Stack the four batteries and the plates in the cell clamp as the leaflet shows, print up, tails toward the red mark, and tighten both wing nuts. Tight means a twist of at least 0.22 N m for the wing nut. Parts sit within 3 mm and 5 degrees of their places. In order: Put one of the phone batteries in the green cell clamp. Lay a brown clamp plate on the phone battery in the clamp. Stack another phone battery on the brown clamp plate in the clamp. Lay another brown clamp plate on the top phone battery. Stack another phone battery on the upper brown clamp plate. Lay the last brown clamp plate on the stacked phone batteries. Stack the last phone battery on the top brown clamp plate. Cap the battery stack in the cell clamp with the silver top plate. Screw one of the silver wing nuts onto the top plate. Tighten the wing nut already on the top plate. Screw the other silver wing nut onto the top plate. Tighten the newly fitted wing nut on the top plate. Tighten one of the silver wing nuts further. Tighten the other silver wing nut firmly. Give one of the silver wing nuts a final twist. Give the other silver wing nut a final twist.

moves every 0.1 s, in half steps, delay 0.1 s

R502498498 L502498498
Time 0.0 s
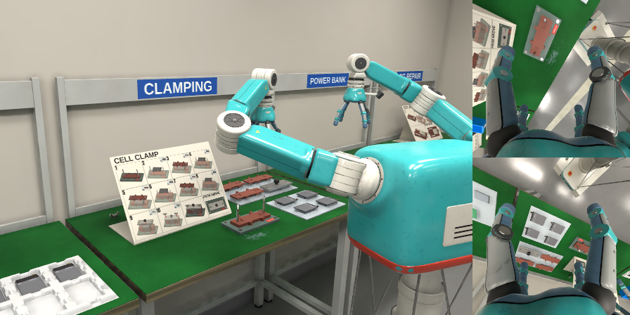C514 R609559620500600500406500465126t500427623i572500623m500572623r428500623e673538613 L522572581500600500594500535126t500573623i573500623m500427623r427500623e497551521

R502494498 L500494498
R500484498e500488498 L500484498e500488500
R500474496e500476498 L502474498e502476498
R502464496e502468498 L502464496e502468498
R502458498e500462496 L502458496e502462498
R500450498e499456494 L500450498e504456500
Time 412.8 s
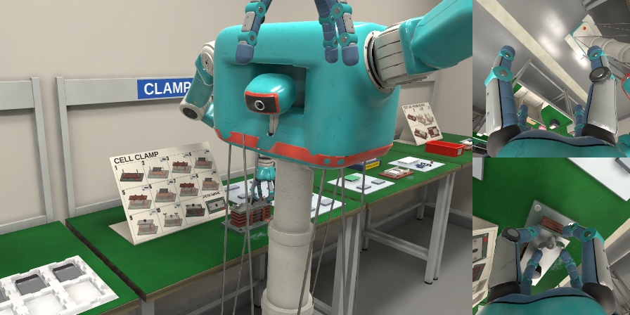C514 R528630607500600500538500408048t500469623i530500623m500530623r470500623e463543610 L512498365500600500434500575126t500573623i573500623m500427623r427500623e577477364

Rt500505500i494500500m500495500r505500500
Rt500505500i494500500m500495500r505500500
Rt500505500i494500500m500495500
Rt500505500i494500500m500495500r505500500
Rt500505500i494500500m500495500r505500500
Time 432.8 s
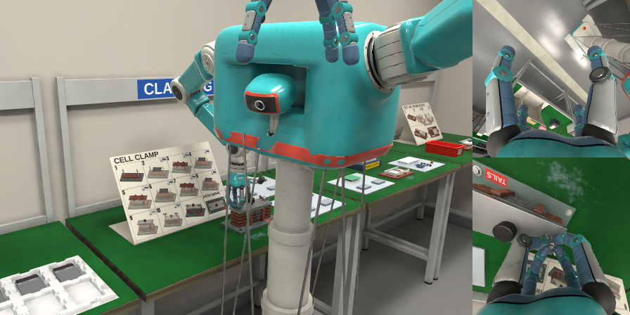C514 R503630585500600500405500469009t500489622i512500622m500512622r489500623e456529615 L512498364500600500434500575126t500573623i573500623m500427623r427500623e577477364

R498494500500516502500t499520486i470501476m498468473r535501470
R498494500500514500500t499520486i470501476m498468473r535501470
R498494500500514500500t499520486i470501476m498468473r535501470
R498494500500514502500t499520486i470501476m498468473r535501470
R498494500500514502500t499520486i470501476m497468473r535501470
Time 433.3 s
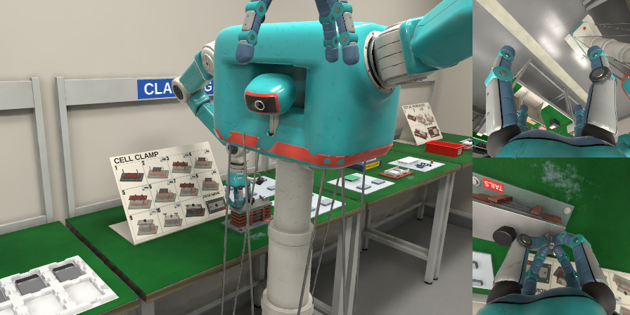C514 R503630585500600500402500480009t500489622i512500622m500512622r489500623e457529615 L512498365500600500434500575126t500573623i573500623m500427623r427500623e577477364

R498494500500512500500t499520486i470501476m497468473r535501470
R498494500500510500500t499520486i470501476m497468473r535501470
R500498500500500500500t499520486i470501476m497468473r535501470 L500498500
Rt499520486i470501476m497468473r535501470
Rt499520486i470501477m497469473r535501470
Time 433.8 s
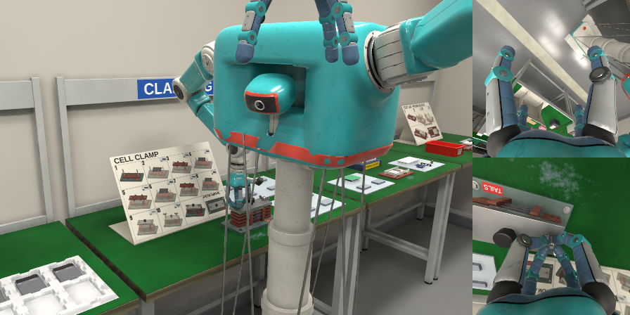C514 R503630585500600500401500483008t500489621i512500621m500511622r489500623e457529615 L512498364500600500434500575126t500573623i573500623m500427623r427500623e577477364

Rt499520486i470501477m497469473r535501470
Rt499520486i470501477m497469473r535501470
Rt499520486i470501477m497469473r535501470
R500496500500504500500t499520486i470501477m497469473r535501470
R500496500500506500500t499520486i470501477m497469473r535501470
R500494500500508500500t499520486i471501477m497469473
R500494500500508502500t499520486i471501477m497469473
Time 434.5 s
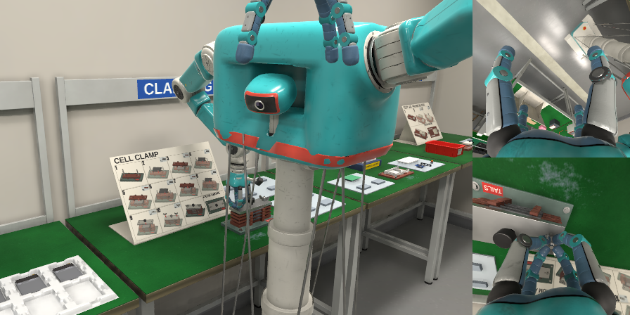C514 R503630585501600500401501485008t500489622i512500622m500511622r489500623e457529615 L512498365500600500434500575126t500573623i573500623m500427623r427500623e577477364

R500494500500508502500t499520486i471501477m497469473
Rt499520486i471501477m497469473
Rt499520486i471501477m497469473r535501469
Rt499520486m497469473
Rt499520486m497469473
Rt499520486m497469473
Rt499520486i471500478m497469473
Rt499520486m497469473
Rt499511494i484500491m498482489r521500487
Rt500501500i499500500m500499500r501500500
Rt500498500i501500500m500501500r499500500
Rt500497500i502500500m500503500r498500500
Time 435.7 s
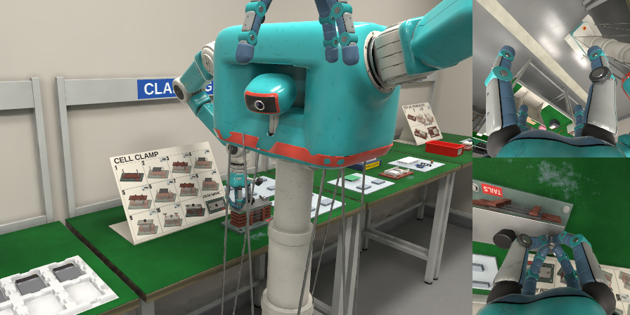C514 R503630585500600501401500486010t500489622i512500622m500512622r488500623e457529616 L512498365500600500434500575126t500573623i573500623m500427623r427500623e577477364

Rt500496499i503500499m500504499r497500499
Rt500491500i508500500m500510500r490500499
Rt500480501i516500501m500520501r481500499
Rt500479501m500522501r485500500
Rt500483500m500519500
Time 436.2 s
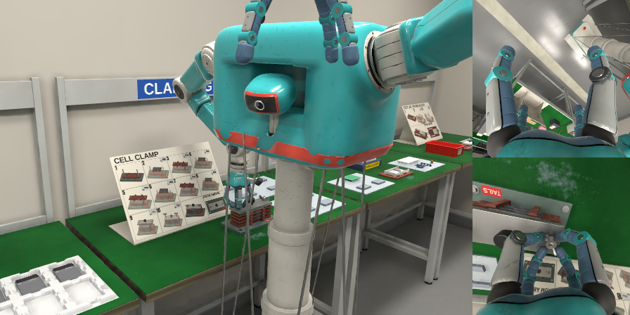C514 R503630585500600500401500488029t500478622i521500622m500520622r478500623e457529616 L512498364500600500434500575126t500573623i573500623m500427623r427500623e577477364

Rt500498500m500506500
Rt500504500m500498500r499500500
Rt500506501m500495501
hold
hold
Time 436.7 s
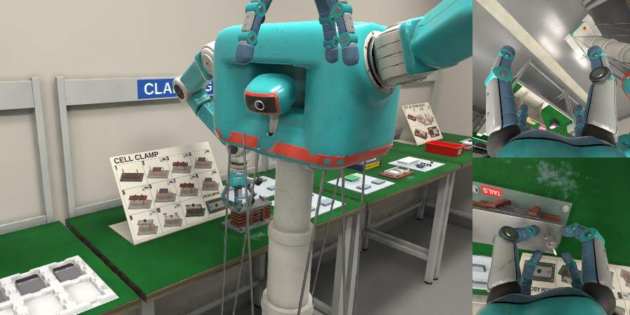C514 R503630585500600500401500488052t500468623i530500623m500533623r469500623e457529616 L512498364500600500434500575126t500573623i573500623m500427623r427500623e577477364

hold
R500486500498498500500
R502476500
R502468504500496498500
R507462509500492498500
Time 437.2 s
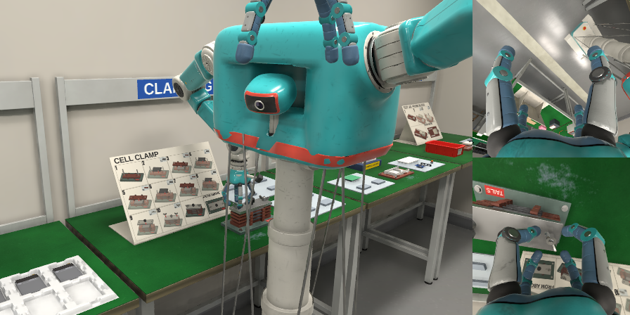C514 R503627585500600500401500487048t500470623i530500623m500531623r469500623e457527616 L512498364500600500434500575126t500573623i573500623m500427623r427500623e577477364

R518464518500490500500
R529474525500490502500
R535484528500492500500
R535492528500492500500
R535496528500492500500
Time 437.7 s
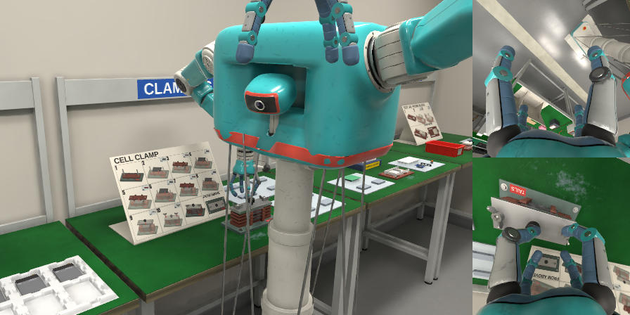C514 R509620591500600500402500479048t500470623i530500623m500531623r469500623e458522619 L512498365500600500434500575126t500573623i573500623m500427623r427500623e577477364

R535496528500494500500
R535496530500494500500
R535498530500494500500
R535500530500494500500
R535500530500494500500
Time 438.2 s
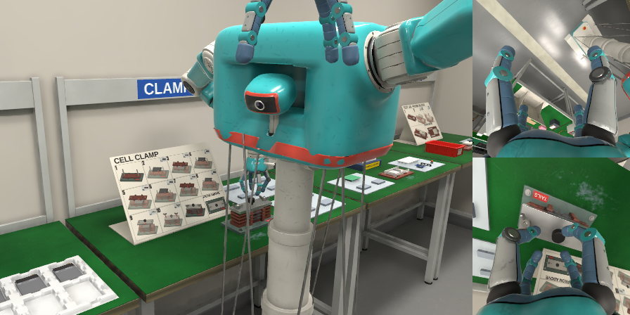C514 R519620599500600500404500473048t500470623i530500623m500531623r469500623e465523621 L512498364500600500434500575126t500573623i573500623m500427623r427500623e577477364

R537506530500492500500
R535516528500492500500
R524524522500492500500
R513528513500492500500
R507526505500494500500
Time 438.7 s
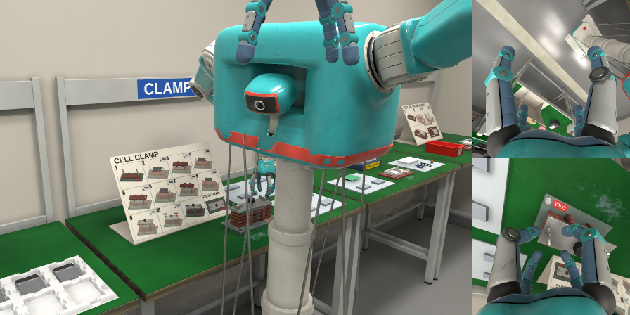C514 R527625606500600500406500466048t500470623i530500623m500531623r469500623e472526622 L512498365500600500434500575126t500573623i573500623m500427623r427500623e577477364

R502522500
R500512500
hold
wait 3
R500498500
R502500500t500505500i496500500m500496500r504500500
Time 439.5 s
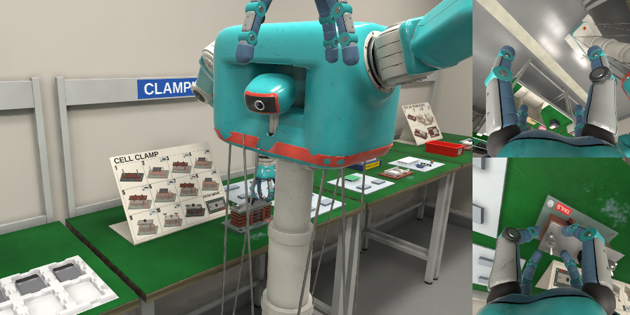C514 R528629607500600500407500464048t500470623i530500623m500531623r469500623e473530621 L512498364500600500434500575126t500573623i573500623m500427623r427500623e577477364

R502500500i495500500m500495500
Rt500506500m500495500r504500500
Rt500506500i495500500m500495500r505500500
Rt500506500i495500500m500495500
Rt500506500i495500500m500495500r505500500
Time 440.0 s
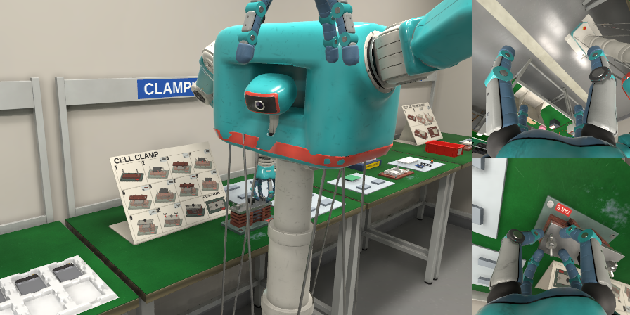C514 R528630607500600500407500464036t500477623i525500623m500526623r474500623e474530621 L512498364500600500434500575126t500573623i573500623m500427623r427500623e577477364

Rt500506500i495500500m500495500r505500500
Rt500506500i495500500m500495500r505500500
Rt500506500i495500500m500495500r505500500
R500498500t500506500i495500500m500494500r505500500
Rt500506500i495500500m500494500r505500500
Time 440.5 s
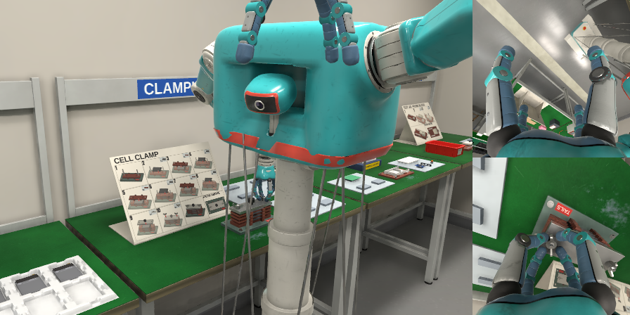C514 R528630607500600500407500464019t500486624i518500623m500519623r481500623e474530621 L512498364500600500434500575126t500573623i573500623m500427623r427500623e577477364

Rt500500499i495500500m500494500r505500500
Ri495500500m500499500r505500500
Ri494500500m500499499r505500500
Rt500508497i493500496m500490495r507500496
Rt500518491i479500486m500476486r521500487
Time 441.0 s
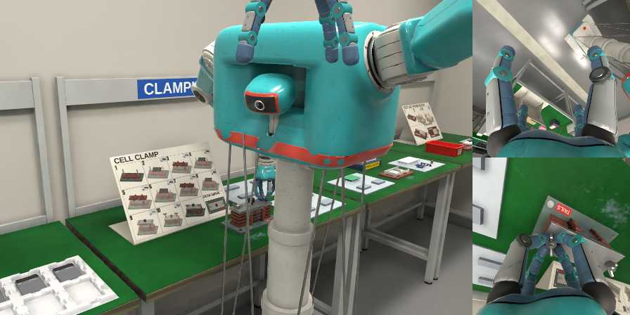C514 R528630607500600500407500464015t500486623i513500624m500515624r486500624e474530621 L512498364500600500434500575126t500573623i573500623m500427623r427500623e577477364

Rt500525484i468500474m500466475r532500475
Rt500526482i467500472m500464471r534500472
R496496502500498500500i469500474
Rt500523483r534500471
Rm500464470
